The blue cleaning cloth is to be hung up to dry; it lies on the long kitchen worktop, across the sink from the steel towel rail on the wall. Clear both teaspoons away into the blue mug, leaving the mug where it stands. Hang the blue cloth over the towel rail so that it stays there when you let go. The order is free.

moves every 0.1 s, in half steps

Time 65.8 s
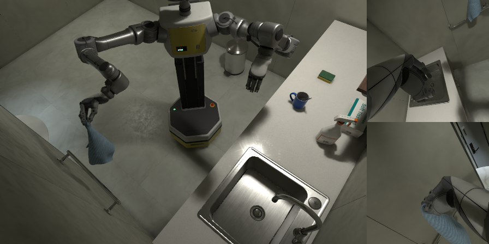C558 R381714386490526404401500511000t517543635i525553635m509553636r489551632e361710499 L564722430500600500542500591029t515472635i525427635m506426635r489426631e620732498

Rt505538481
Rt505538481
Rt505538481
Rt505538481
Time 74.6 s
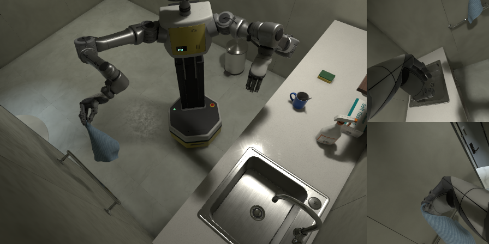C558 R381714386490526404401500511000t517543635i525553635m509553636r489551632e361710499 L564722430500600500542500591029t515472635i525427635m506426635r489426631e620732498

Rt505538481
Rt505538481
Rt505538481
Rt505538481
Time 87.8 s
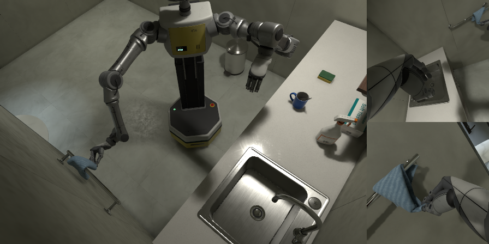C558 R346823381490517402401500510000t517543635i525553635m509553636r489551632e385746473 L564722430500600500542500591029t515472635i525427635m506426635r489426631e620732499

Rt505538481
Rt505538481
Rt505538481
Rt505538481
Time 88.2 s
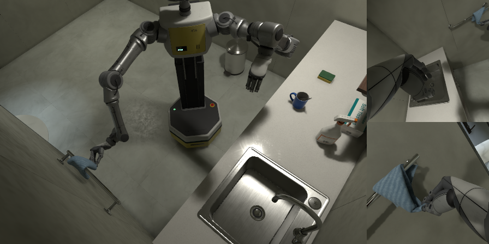C558 R346823381490517402401500510000t517543635i525553635m509553636r489551632e385746473 L564722430500600500542500591029t515472635i525427635m506426635r489426631e620732499

Rt505538481
Rt505538481
Rt505538481
Rt505538481
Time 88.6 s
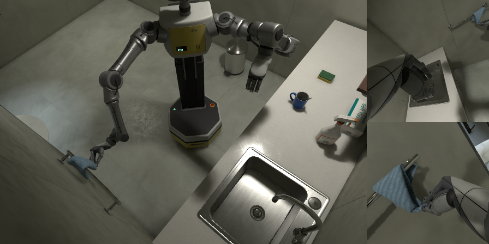C558 R346823381490517402401500510000t517543635i525553635m509553636r489551632e385746473 L564722430500600500542500591029t515472635i525427635m506426635r489426631e620732499

Rt505538481
Rt505538481
Rt505538481
Rt505538481
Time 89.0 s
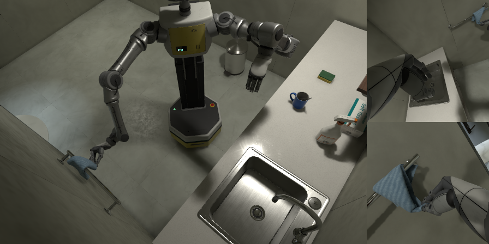C558 R346823381490517402401500510000t517543635i525553635m509553636r489551632e385746473 L564722430500600500542500591029t515472635i525427635m506426635r489426631e620732499

Rt505538481
Rt505538481
Rt505538481
Rt505538481
Rt505538481
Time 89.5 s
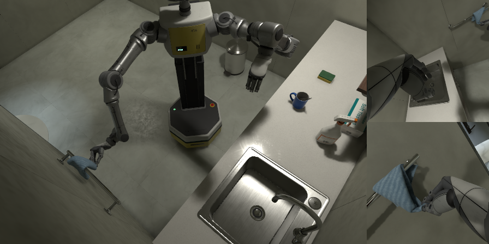C558 R346823381490517402401500510000t517543635i525553635m509553636r489551632e385746473 L564722430500600500542500591029t515472635i525427635m506426635r489426631e620732499

Rt505538481
Rt505538481
Rt505538481
Rt505538481
Rt505538481
Rt505538481
Rt505538481
Rt505538481
Rt505538481
Rt505538481
Rt505538481
Rt505538481
Rt505538481
Rt505538481
Rt505538481
Rt505538481
Rt505538481
Rt505538481
Rt505538481
Rt505538481
Rt505538481
Rt505538481
Rt505538481
Rt505538481
Rt505538481
Rt505538481
Rt505538481
Rt505538481
Rt505538481
Rt505538481
Rt505538481
Rt505538481
Rt505538481
Rt505538481
Rt505538481
Rt505538481
Rt505538481
Rt505538481
Rt505538481
Rt505538481
Rt505538481
Rt505538481
Rt505538481
Rt505538481
Rt505538481
Rt505538481
Rt505535483i494481491m497490494r500501500
Rt502520491i498495498m498499497r500508501
Rt499497497i499510500m499511498r500515501
Rt498486499i499513499m500517500r500516500
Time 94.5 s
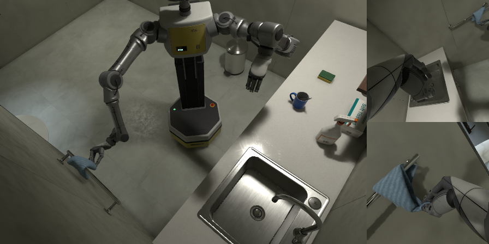C558 R346823381490517402401500511000t517543633i525559636m507559634r489562632e385746473 L564722430500600500542500591029t515472635i525427635m506426635r489426631e620732499

Rt497483500i500519500m499516500r500510499
Rt498487501i500514500m499511501r500509499
Rt499496500i500506500m500504500
hold
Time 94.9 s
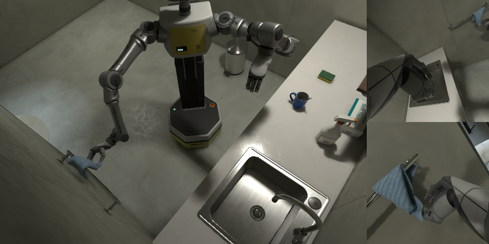C558 R346823381490517402401500511029t515528634i525574635m506573635r489573631e385746473 L564722430500600500542500591029t515472635i525427635m506426635r489426631e620732499

R501498508t500501500i500499500
R503498520
R504498532e501492498
R506500546e506488495
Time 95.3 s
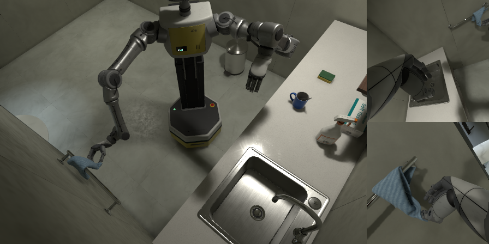C558 R347823385490517402401500510028t515529634i525573635m507573635r489574631e384744473 L564722430500600500542500591029t515472635i525427635m506426635r489426631e620732499

R510500557t500499500i500501500m500501500r500501500e505480496
R519496566e501476498
R530494571t500497500i500502500m500503500r500502500
R542488578m500502500r500502500e504474498
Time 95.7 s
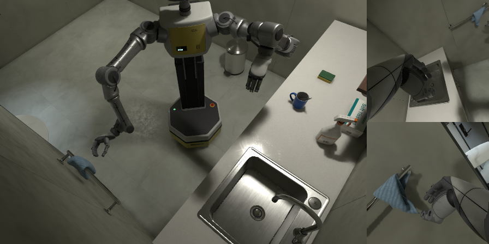C558 R351823399490518402401500511032t515527634i525575635m507575635r489575631e383738474 L564722430500600500542500591029t515472635i525427635m506426635r489426631e620732499

R550488581t500497500i500503500m500503500r500503500e507474498
R554484582
R551486577t500498500i500503500m500502500r500502500
R540488564t500498500m500502500r500502500
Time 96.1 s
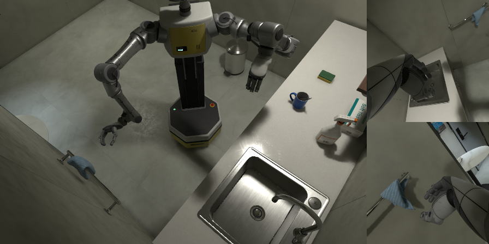C558 R362820415490518402401500511037t514524634i525578635m507578635r489578631e384732474 L564722430500600500542500591029t515472635i525427635m506426635r489426631e620732498

R529492546
R515496523
R506498509
hold
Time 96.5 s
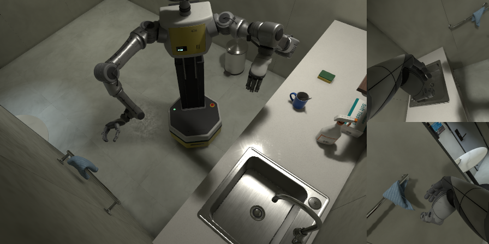C558 R365819420490517402401500511039t514523634i525578635m507579635r489579631e384731474 L564722430500600500542500591029t515472635i525427635m506426635r489426631e620732498

hold
hold
hold
hold
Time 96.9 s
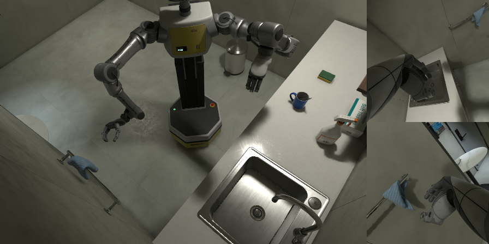C558 R365819420490517402401500511039t514523634i525578635m507579635r489579631e384731474 L564722430500600500542500591029t515472635i525427635m506426635r489426631e620732498

hold
hold
hold
hold
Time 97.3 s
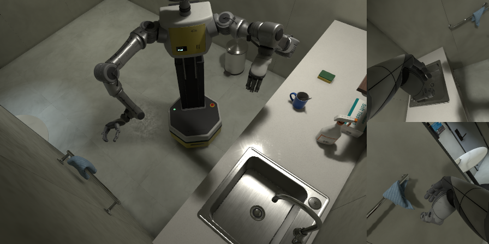C558 R365820420490517402401500511039t514523634i525578635m507579635r489579631e384731474 L564722430500600500542500591029t515472635i525427635m506426635r489426631e620732498

hold
hold
hold
hold
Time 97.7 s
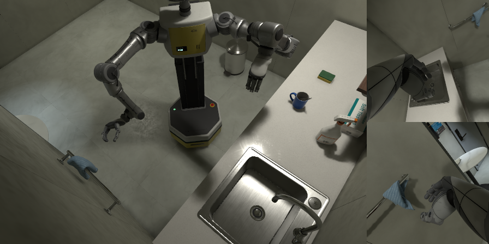C558 R365820420490517402401500511039t514523634i525578635m507579635r489579631e384731474 L564722430500600500542500591029t515472635i525427635m506426635r489426631e620732498

hold
hold
hold
hold
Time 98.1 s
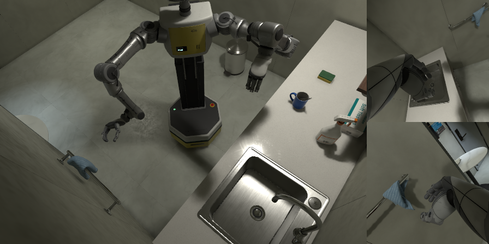C558 R365820420490517402401500511039t514523634i525578635m507579635r489579631e384731474 L564722430500600500542500591029t515472635i525427635m506426635r489426631e620732498

done
